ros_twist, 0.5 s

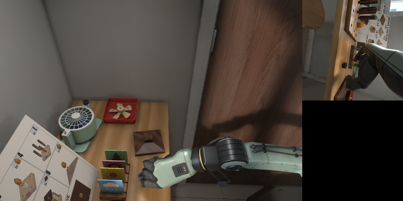R 748 4 789, 53 -60 -61, 77 64 3, 38, tips 20 16 139, 20 96 140, 8 52 89, -13 48 79. Base. Camera 735 410 1426, 3 -76 -65, -100 -4 0

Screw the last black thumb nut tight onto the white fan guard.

twist: {linear: {x: -0.007, y: 0.003, z: 0.027}, angular: {x: 0.47, y: 0.36, z: -0.09}}
gripper: {position: 0.038}
thumb: {thumb_x: 0.000, thumb_y: 0.000, thumb_z: 0.000}
index: {index_x: 0.000, index_y: 0.000, index_z: 0.000}
middle: {middle_x: 0.000, middle_y: 0.000, middle_z: 0.000}
ring: {ring_x: 0.000, ring_y: 0.000, ring_z: 0.000}
cmd_vel: {linear: {x: 0.000, y: 0.000}, angular: {z: 0.000}}
